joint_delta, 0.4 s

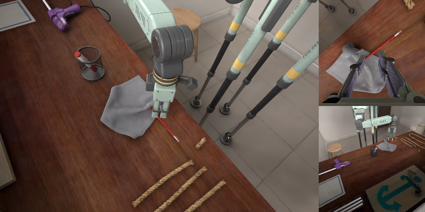R joints -19 93 -84 101 -86 96 -69, 409 475 817, 0 -1 -100, -14 99 -1, 34. Torso joints 588. Camera 409 791 1312, 0 -54 -84, -98 -16 10

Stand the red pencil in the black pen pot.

R474500501485499498667497 T498
